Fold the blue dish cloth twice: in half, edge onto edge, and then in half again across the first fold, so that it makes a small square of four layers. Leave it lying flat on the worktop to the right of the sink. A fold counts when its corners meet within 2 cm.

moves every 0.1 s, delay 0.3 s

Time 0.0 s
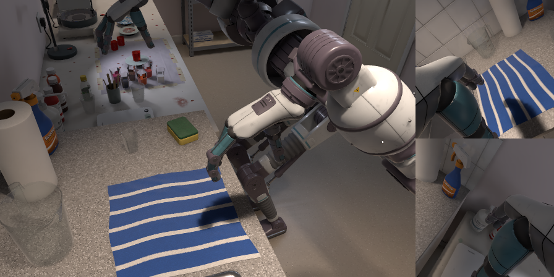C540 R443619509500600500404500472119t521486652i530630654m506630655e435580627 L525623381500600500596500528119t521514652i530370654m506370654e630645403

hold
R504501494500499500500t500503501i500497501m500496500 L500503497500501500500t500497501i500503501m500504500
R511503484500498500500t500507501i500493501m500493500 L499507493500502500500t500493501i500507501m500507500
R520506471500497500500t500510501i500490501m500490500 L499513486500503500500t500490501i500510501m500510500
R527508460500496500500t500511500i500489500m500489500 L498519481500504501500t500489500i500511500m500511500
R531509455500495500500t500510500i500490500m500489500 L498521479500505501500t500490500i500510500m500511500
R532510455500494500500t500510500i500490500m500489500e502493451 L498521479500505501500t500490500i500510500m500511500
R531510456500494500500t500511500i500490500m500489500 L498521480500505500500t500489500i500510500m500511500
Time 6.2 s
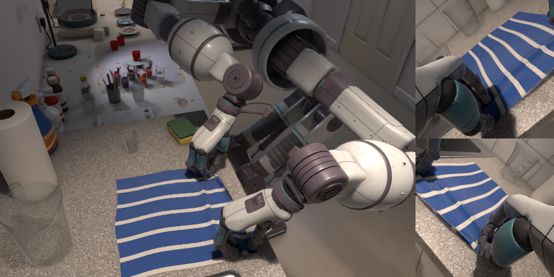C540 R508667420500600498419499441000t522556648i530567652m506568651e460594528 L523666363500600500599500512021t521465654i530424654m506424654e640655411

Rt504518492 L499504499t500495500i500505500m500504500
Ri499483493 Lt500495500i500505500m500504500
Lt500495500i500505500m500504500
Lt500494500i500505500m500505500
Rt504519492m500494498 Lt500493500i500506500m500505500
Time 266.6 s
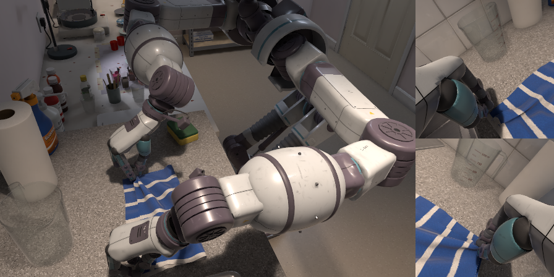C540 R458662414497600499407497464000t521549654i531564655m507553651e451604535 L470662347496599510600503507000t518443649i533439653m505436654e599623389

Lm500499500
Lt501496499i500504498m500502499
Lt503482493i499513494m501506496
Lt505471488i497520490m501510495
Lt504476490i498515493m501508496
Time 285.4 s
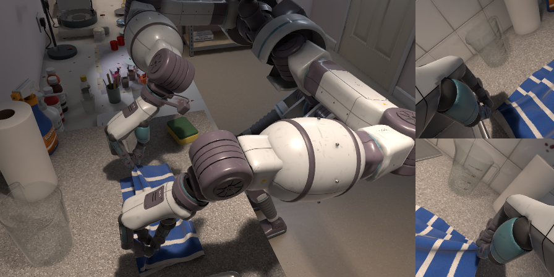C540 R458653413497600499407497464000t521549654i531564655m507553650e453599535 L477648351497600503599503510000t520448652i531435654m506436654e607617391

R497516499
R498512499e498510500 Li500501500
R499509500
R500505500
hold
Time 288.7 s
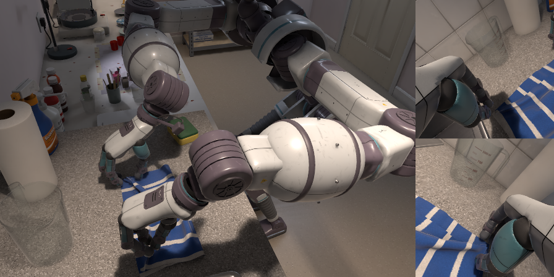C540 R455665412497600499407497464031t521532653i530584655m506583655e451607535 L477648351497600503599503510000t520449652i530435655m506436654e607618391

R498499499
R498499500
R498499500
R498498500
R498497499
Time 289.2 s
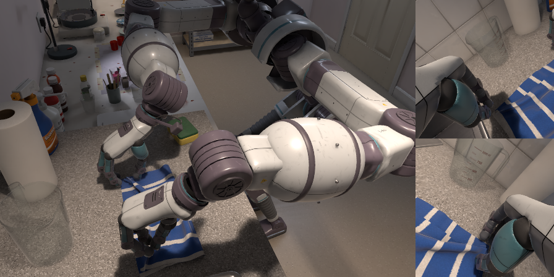C540 R454665412497600499407497464031t521533653i530583655m506583655e451607535 L477648351497600503599503510000t520449652i530435655m506436654e607618391

R499495499
R501492500 Li500502500
R503489501 Li500502500
R504487501 Li500502499
R504488501
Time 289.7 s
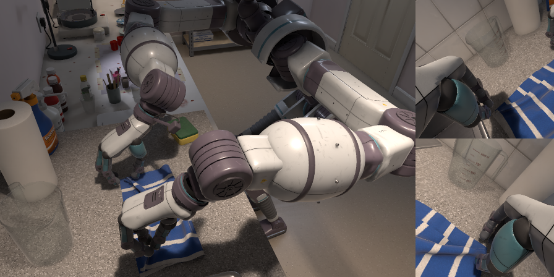C540 R453663412497600499407497464031t521533653i530583655m506583655e451606535 L477648351497600503599503510000t520449652i530435655m506436654e607618391

R503490501
R502494501
hold
hold
R500498500 L500500501
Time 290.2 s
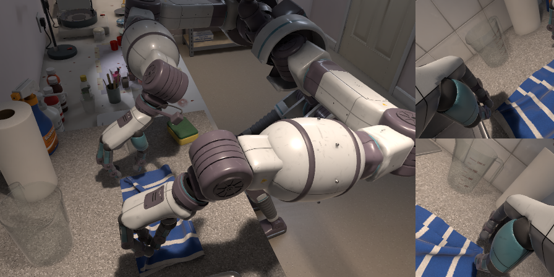C540 R454657412497600499407497464031t521533653i530583655m506583655e452603535 L477648351497600503599503510000t520449652i531435655m506437654e607618391

R499486503 L500500504t501501500i500499500m500498500
R498472508 L499500508t501511501i501488501m500487501
R496461515500501500500 L499500513500499500500t501522501i501479501m500481502
R495458521500502499500e498465518 L498500517500498500500t501523501i499481501m500479501
R494460528500502499500e495463526 L497501522499498500500i499486499m500486499
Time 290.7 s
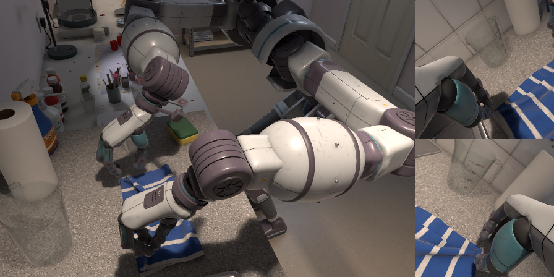C540 R454655413497600499407497464031t521533653i530583655m506583655e452601536 L477648351497600503599503510000t520449652i531435655m506436654e607618392

R493464534500502499500e491470531 L497501526499498500500t500507500
R492473540e485483536 L496502531499497500500t500502500
R490479544501501499500e484485539 L495502534500497500500t500499500
R490484547501502499500e489475543 L495502536500497500500t500499500
R490484547501502498500e492472545 L496501536499497500500
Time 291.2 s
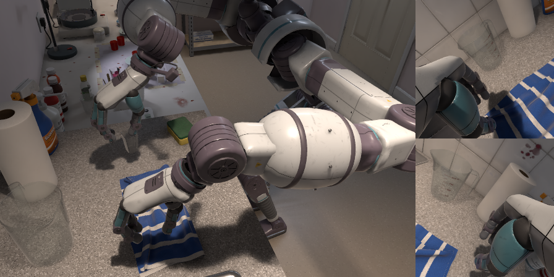C540 R452635424497600499406497467030t521533653i530583655m506583655e449586547 L476648361497600502599503513039t521473653i530413655m506413654e610615393

R491484548e490482545 L497502537499497499500
R491484548501502499500 L496502536500497499500
R490485547501502499500 L494506536500497500500
R490486545501502498500 L494508534500498500500
R492487541 L495511532
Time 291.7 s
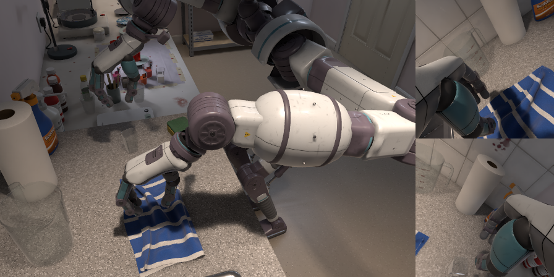C540 R447625448498600499405498469030t521533653i530583655m506583655e442575570 L473649379497600500598503519040t521472653i530411654m506412654e613613394

R493489535501501499500 L495514528
R495492526 L495515521500500500500
R496495518 L496512513
R498497509 L498507507
hold
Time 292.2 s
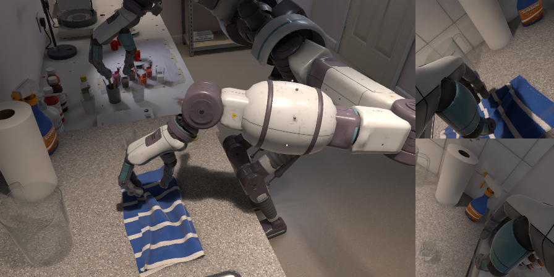C540 R442618471500600499404499472030t521533653i530583655m506583655e438573591 L471654397497600499597503522040t521472653i530411654m506412654e612613393

R500500500
hold
hold
hold
R500500500 L501504494
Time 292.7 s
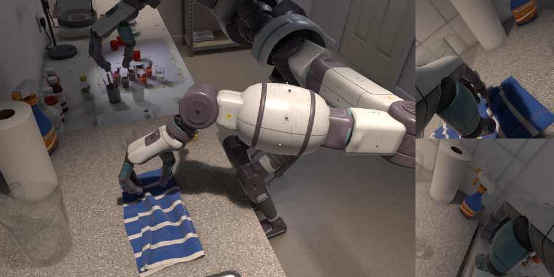C540 R441617476500600499404500472030t521533653i530583655m506583655e437573595 L470657400497600499597503522040t521472653i530411654m506412654e611614393

L502508489
L502514489
L501517493
L500517497
L500514499
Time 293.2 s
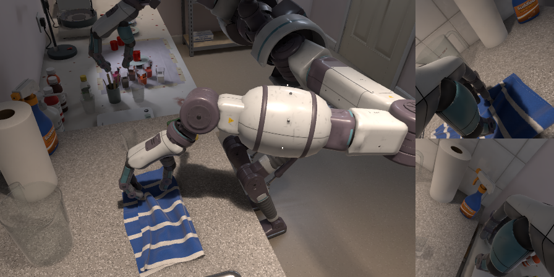C540 R441617476500600500404500472030t521533653i530583655m506583655e437573595 L470659398497600499597503522040t521472653i530411654m506412654e611613393

L501510500
L501507500
L500504500
hold
Lt501501500
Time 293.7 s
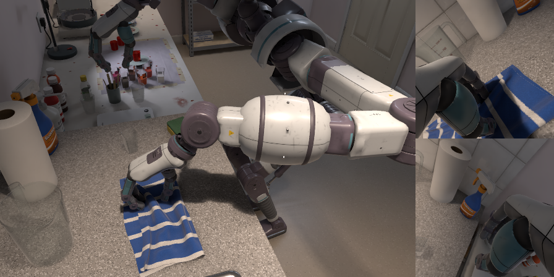C540 R441617476500600500404500472030t521533653i530583655m506583655e437573595 L470666396497600500597503522040t521472653i530411654m506412654e612612394

hold
hold
L500504500500500501500
L500504500499500502500t501501501
hold
hold
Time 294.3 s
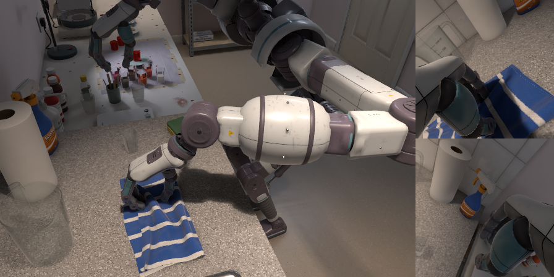C540 R441617476500600499404500472030t521533653i530583655m506583655e437573595 L470666396498600500597502522040t521472653i530411654m506412654e612612394

hold
Li499489500m500490500
Li499485501m500488501
Li500485500m500487500
Li500490500m500488500
hold
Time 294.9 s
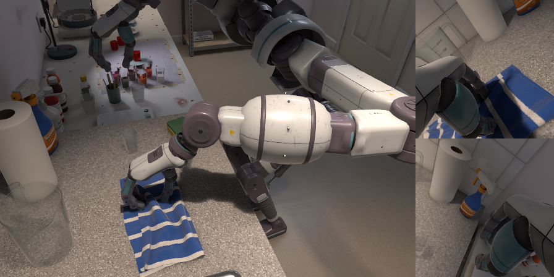C540 R441617476500600499404500472030t521533653i530583655m506583655e437573595 L470666396497600499597504522041t521472653i530410654m505410654e613612394

hold
hold
hold
hold
L500502500
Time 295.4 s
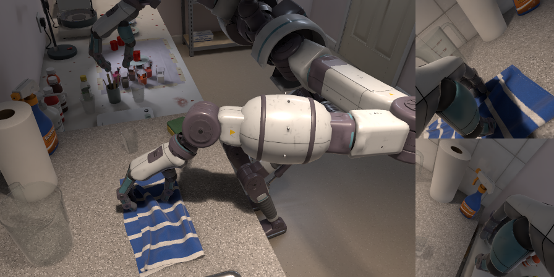C540 R441617476500600499404500472030t521533653i530583655m506583655e437573595 L470666397497600499597504522058t521472653i530393655m505393654e613612394

L500499500
L498498499
L496498499t501501500
L493499500500500501500
L491500500
L489501500
L488501499
L488500499
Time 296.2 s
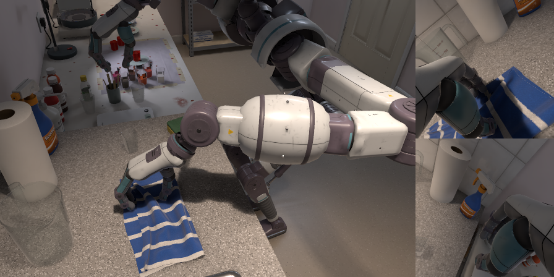C540 R441617476500600500404500472030t521533653i530583655m506583655e437573595 L469665396496600499597504522059t522473654i530393655m505393654e612613393

L488500499
L488500499
L489500500
L490500499
L492500499
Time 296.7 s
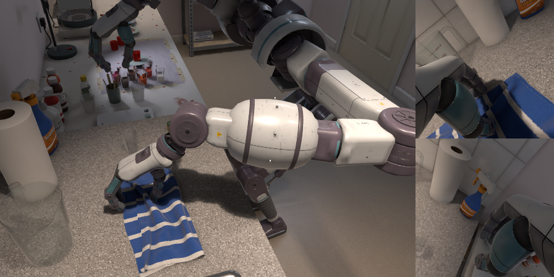C540 R441617476500600500404500472030t521533653i530583655m506583655e437573595 L463666396496600499597505522060t522473654i530393655m505393654e605618391

L496500500
hold
hold
L500500500
hold
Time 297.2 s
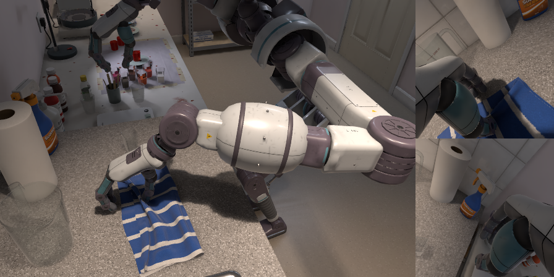C540 R441617476500600500404500472030t521533653i530583655m506583655e437573595 L458666395496600499597505522060t522473654i530393655m505393654e601622390

L497500499
L494500499
L492500498
L492501497
L492500497
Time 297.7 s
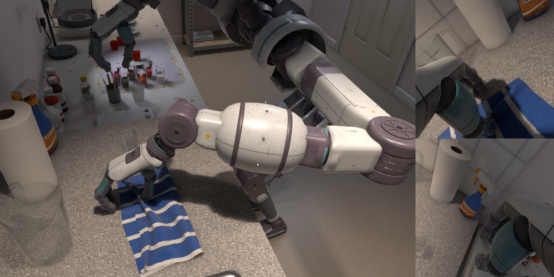C540 R441617476500600500404500472030t521533653i530583655m506583655e437573595 L458665395495600499597505522060t522473654i530393655m505393654e600622390

L492500498
L493500499
L494500498
L496500499
hold
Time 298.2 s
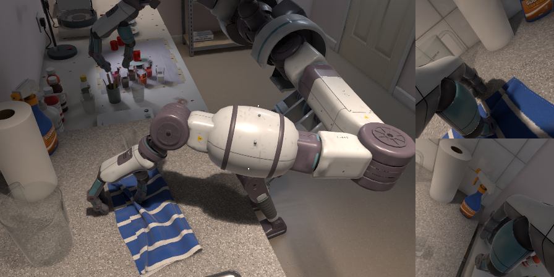C540 R441617476500600500404500472030t521533653i530583655m506583655e437573595 L454666394496600499597505522060t522473654i530393655m505393654e596626389

L500500500
hold
R499500502 L500498500t499508500i500501500m500502500
R497499512 L502489500500499500500i500505500m500505500
R494498524 L506478499i500508500
R490497537 L515465496500499499500i500504500m500505500
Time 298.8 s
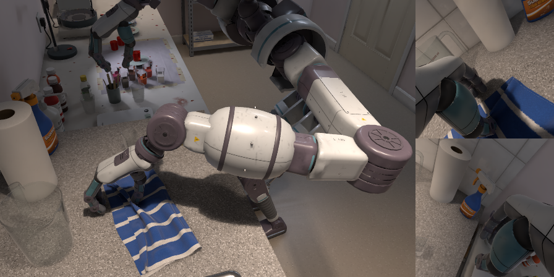C540 R441617476500600500404500472030t521533653i530583655m506583655e437573595 L452665394495600499597505522060t522473654i530393655m505393654e594627388

R488496546 L523457491501499499500i500505500m500505500
R488495549e500504548 L528455486501498499500m500505500
R488496547e502504548 L530456483500498498500t501497500m501500500
R490497538e503504538 L530457482500498498500t501500500m500501500
R492498528e503503527 L529459483501498498500t500501500i500501500m500501500e514493504
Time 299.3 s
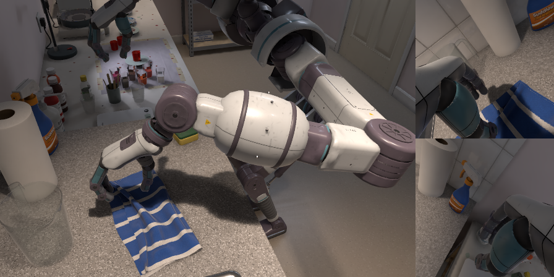C540 R436616492500600499404499472030t521533653i530583655m506583655e436574610 L459650391496600499597504524060t521481654i530400655m505400654e598623389

R496499514 L524466485
L518476489
L510488493
R499500499
hold
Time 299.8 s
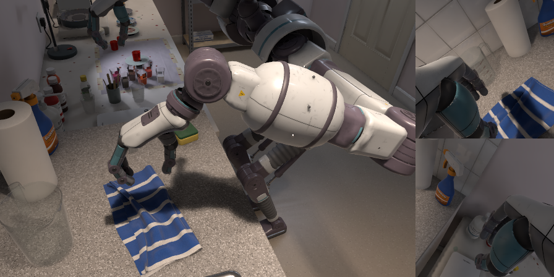C540 R432614507500600499404500472030t521533653i530583655m506583655e437576628 L473630383498600499596502527058t521481654i530403655m506402654e606617391

L499500501
hold
hold
R504503488500499500500t500496500i500504500m500504500 L504503495500499500500t500496500i500504500m500504500
R508505475500497500500t500494500i500506500m500506500 L508505491t500495500i500505500m500505500
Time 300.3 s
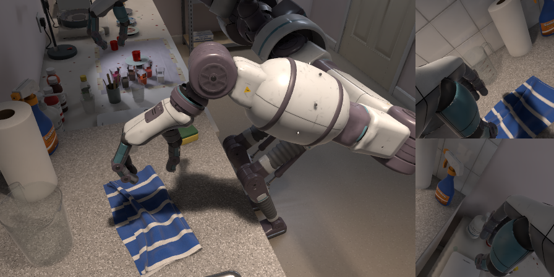C540 R432614507500600500404500472030t521533653i530583655m506583655e437576628 L475628382498600500596502527058t521481654i530403655m506402654e607617392

R514508460501495500500 L512508485i500505500m500505500
R517510451500493500500 L515511481t500495500i500505500m500505500
R518512446500492500500 L516512479500500501500t500499500i500501500m500501500
R518511447499492500500e500500453 L516513481t500493499i500505499m500502500
R518510447499492501500 L514516484t500499500i500501500
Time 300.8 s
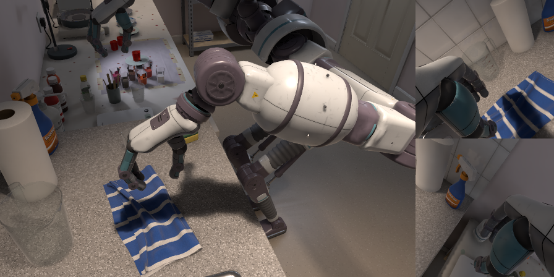C540 R436616495500600500406500467041t521527653i530589655m506589655e435576619 L479630378499600499596501528049t521477654i530408655m506407654e611615393

R518510447499492501500 L512519486t500497500i500503500
R518511446499492501500 L510522487500499501500t500501500i500499500m500501500
R517512447499492500500 L507525490
R517511447499493500500 L504527495i500499500
R517511447499493500500 L502526498
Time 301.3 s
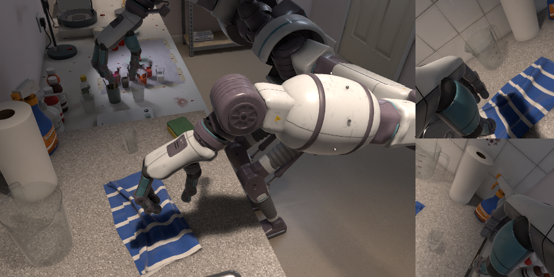C540 R446622468500600500411500454042t521527653i530589655m506589655e436577593 L486639369498600500596502528042t521473653i530411655m506410654e621609397

R518511447499492501500 L501524498
R518512447498492501500 L501520499
R517517449498492501500 L500515500
R516523452499493500500 L500511500
R513532457499495500500 L500506500
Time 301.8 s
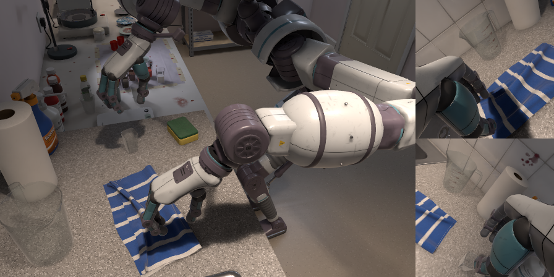C540 R456628440500600501418500442042t521527653i530589655m506589655e441580568 L488652367498600500596502528042t521473653i530410655m506410654e625607400

R510539464
R507542474
R504538483
R502530490
R502522494
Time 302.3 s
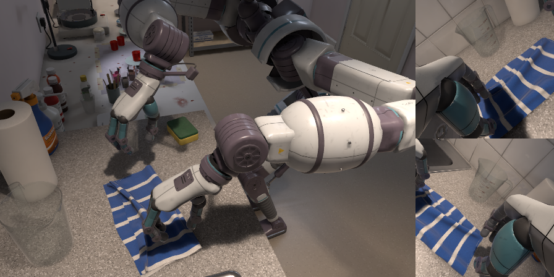C540 R463643418500600501424500435042t521527653i530589655m506589655e448589547 L488656367497600500596503528042t521473653i530410655m506410654e625606400

R501512497
R500504499
hold
hold
hold
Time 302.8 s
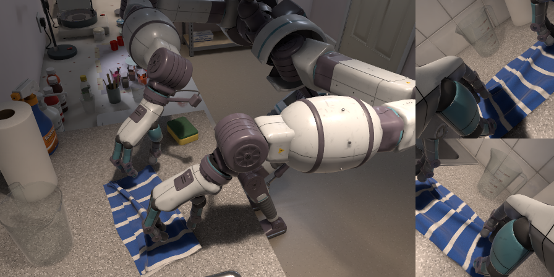C540 R465655413500600500424500435042t521527653i530589655m506589655e449596542 L488656367497600500596503528042t521473653i530410655m506410654e625606400

R498509499 L498509499e497504498
R497518498 L497518498e498505498
R497524498 L497524498
R498524499e496517499 L498524499
R499520500e495522499 L499520500e500500500
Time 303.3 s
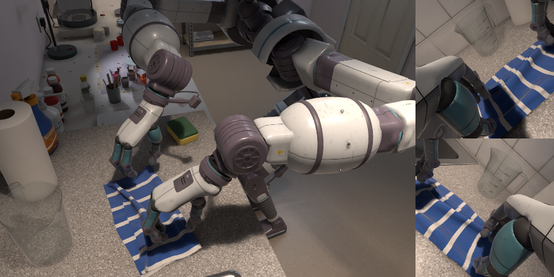C540 R464657413500600499424499435042t521527653i530589655m506589655e449597542 L487658367497600500596503528042t521473653i530410655m506410654e625607400

R500515500e496521499 L500514500499500500500
R500508500e498512499 L500508500
Re499506500
Rt500499501
hold
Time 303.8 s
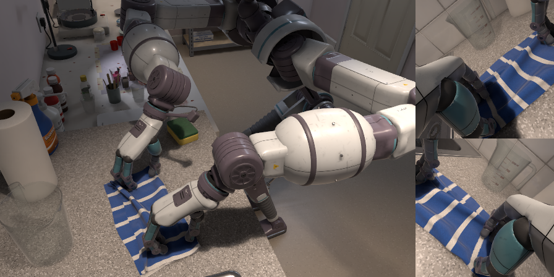C540 R463666413500600499424499435042t521527653i530589654m506589654e447606541 L487667367498600499596503528042t521473653i530411655m506410654e624608399

Rt500501501i500499500m500499500 Lt501500501i500502500m500502500
R500506499500499501500t500504500i500495500m500495500 L499506499500500502500t501497501i500505500m500505500
R500505499t500505500
R499505499500500501500i500495500m500495500 L499507499500500502500t501496500i500505500m500505500
Rt501505500i500495500m500495500 Lt501495500i500505500m500505500
Ri500495500m500495500 Lt501494500i500505500m500505500
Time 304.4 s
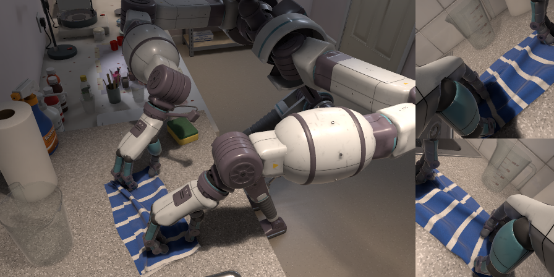C540 R464666413500600499424499435039t521528653i530588654m506588654e447606541 L487667367498600499596503528039t521472653i530412655m506412654e624607399

Rt500505500i500495500m500495500 L498507498i500505500m500505500
Rt500505500i500495500m500495500 Lt501494500i500505500m500505500
Rt500505500i500495500m500495500 Lt501494500i500505500m500505500
Rt501505500i500495500m500495500 Lt501494500i500505500m500505500
Rt501505500i500495500m500495500 Lt501493500i500506500m500505500
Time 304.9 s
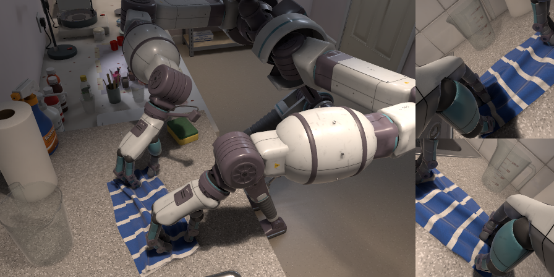C540 R464666413499600499424499435027t521533653i530580655m506580654e447606541 L487666367497600499596503529028t520469654i530420655m506420654e625607400

Rt501506500i500495500m500495500 Lt501493500i500506500m500505500
Rt500506500i500495500m500495500 Lt501493500i500506500m500505500
Rt500506500i500494500m500495500 Lt501493500i500506500m500505500
R498505499t500506500i500494500m500495500 Lt501492500i500506500m500505500
Rt500506500i500494500m500495500 Lt501492499i500506499m500505499
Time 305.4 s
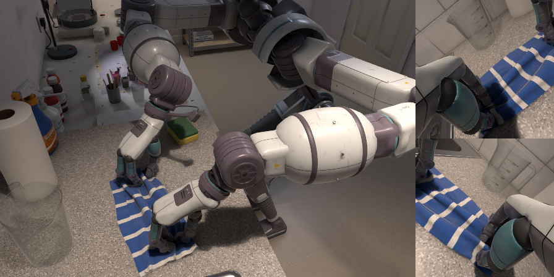C540 R464666413499600499424498435014t521539654i530573655m506572655e447606541 L487666367497600499596504529014t521462654i529428655m506427655e625607400

Rt500507500i500493500m500495500 L499506499t501492499i500507499m500506500
Rt500507500i500493499m500494500 Lt501492499m500505500
R499505499t501508498i500493498m500497499 Lt501498499m500505500
R499505499t502523492i499484494m501491496 L499506498t502485495i500510496m500504497
Rt504535486i498476490m501487494 Lt503472489i499519492m501508495
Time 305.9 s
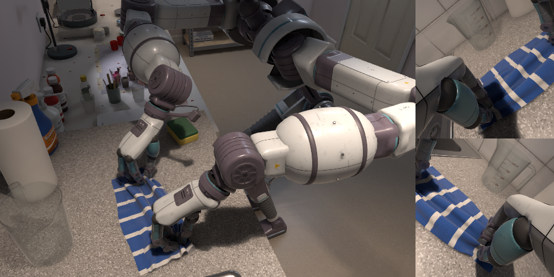C540 R464666413499600498424498435000t521545654i530566656m506565655e447606541 L487666367496600499596504528000t521455654i530436655m506435654e625607400

Rt504538483i498474488m501486493 Lt505462484i498524489m501511494
Lm501510495
hold
hold
Rt504535484i498476489m502490494 Lt504466486i497522490m501507496
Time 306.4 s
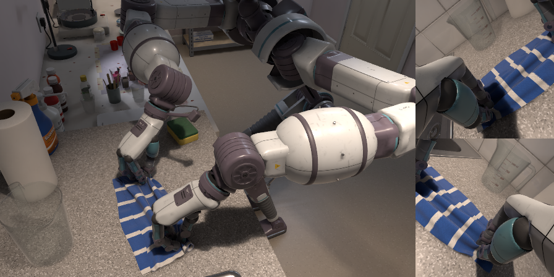C540 R464665413499600498424498435000t521546655i530563655m505562655e447606541 L487666367496600499596504528000t521453654i532437655m506439653e625607400

Rt503518492i500494497m501503498 Lt503483493i498504498m500495499
Rt501490499i500515501m501520501 Lt501510499i499481502m500478502
Rt500474500i499529499m501527501 Lt501526500i499471500m500472502
Rt500470500i499530499m501524500 Lt501530501i499472500m500477501
R499504500501500499500t500475500i499528498m501519499 Lt501528500i499475497m500483499
R499505500t500483499i499513498m500512499 L500506499t501521499i500488498m500492499
Rt500489499i500502500m500505500 Lt501516499i501497499
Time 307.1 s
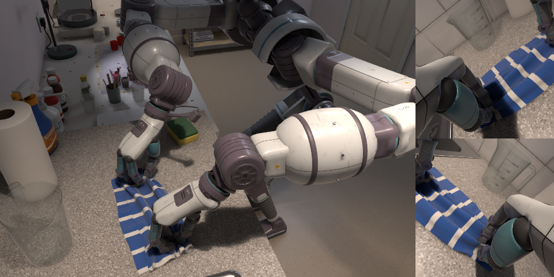C540 R464666413499600498424498435014t522541653i530573655m506577655e447606541 L487667367496600499596505528013t521458652i530427655m506422655e625607400

Ri500497501 Li501502501
Rt500500501i500501501m500502501 L500505499500500500500t500504501i500500501
Rt500511501i500499501m500500501 Lt500490501i500503500m500502500
Rt501520499i500494500m500498500 Lt501479499i500508499m500504499
Rt502527497i500488499m500494499 Lt502471496i500514498m500507499
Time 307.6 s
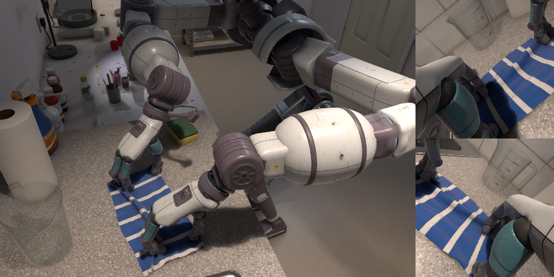C540 R463666413500600499424499435060t521516652i530598654m506594654e447606541 L487667367496600499596504528058t522484651i530404654m506407654e625607400

Rt502521496i500488498 Lt501478497m500506499
Rt500509498i500493499m500495499 Lt500492499i500505500m500505500
Rt499500501m500497500 Lt499502502m500504501
Rt499495502i500501501 Lt499506502i500499501
Rt499494502i500502501m500499501 Lt499507503
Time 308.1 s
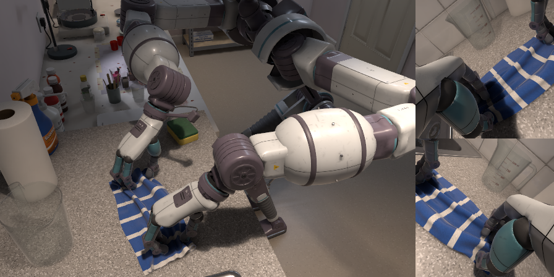C540 R463666413499600499424499435029t523541650i529589654m506590653e447606541 L487667366497600499596503528024t523459649i530416653m506413653e624607399

Li500499501m500502500
Rt500495502 Lt500506502i500499501
hold
Rt500496501 Lm500501500
R500504499i500509501m500509501 Lt500506502m500501501
Ri500514501m500512501
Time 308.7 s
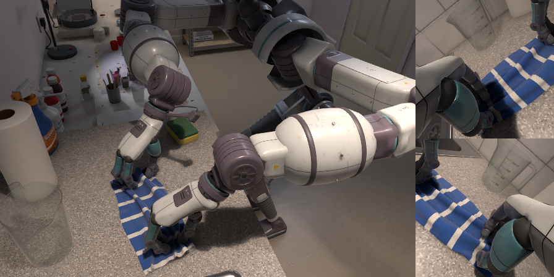C540 R463666413499600499424499435030t522538652i529588654m506587654e447606541 L486667367496600499596504528023t522460651i530416654m506418654e625607400

Rm500512501
Rm500509500 L500505499
Lm500501500
hold
hold
hold
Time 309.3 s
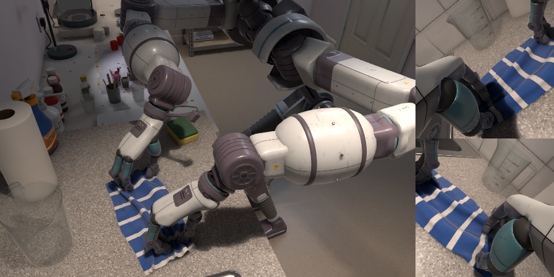C540 R464666413499600499424499435044t521536652i529601655m506599654e447606541 L486667367496600499596504528023t522461652i530416654m506419655e625607400

hold
hold
Li500488500m500490499
hold
Li500488500m500490500
Li500494500m500491501
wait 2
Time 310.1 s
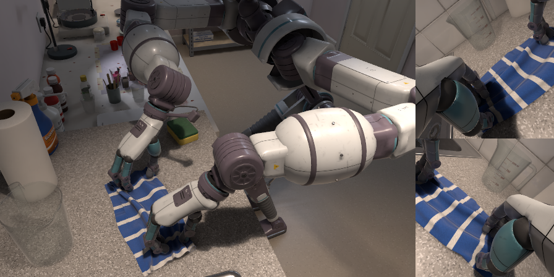C540 R464666413499600499424499435046t521536652i529601655m506601654e447606541 L486667367496600499596504529031t522461652i530407655m506412654e624607400

hold
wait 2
Ri500513500m500516501
hold
Ri500512500m500514500
Ri500508500
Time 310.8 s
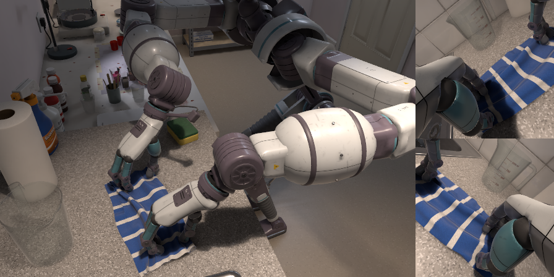C540 R463666413499600499424499435046t521536652i529602655m506601654e447606541 L486667367496600499596504529038t522461652i530402654m506404655e624607400

hold
hold
hold
hold
hold
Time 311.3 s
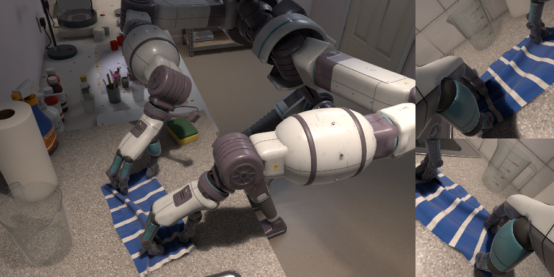C540 R464666413499600499424499435060t521536652i530619655m506614654e447606541 L486667367496600499596504529038t522461652i530401654m506404655e624607400

Li500485500m500486500
hold
Li500487500m500486500
Li500492500m500492500
hold
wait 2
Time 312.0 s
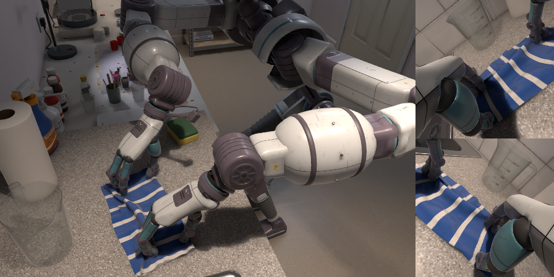C540 R464666413499600499424499435060t521536652i530619655m506614654e447606541 L486667367496600499596504529053t522461652i530387655m506389655e624607400

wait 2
R499500499 L500502499
R499496499 L500498499
R499490499 L500492499
R500486500 L501486500
R501488501 L501488501
hold
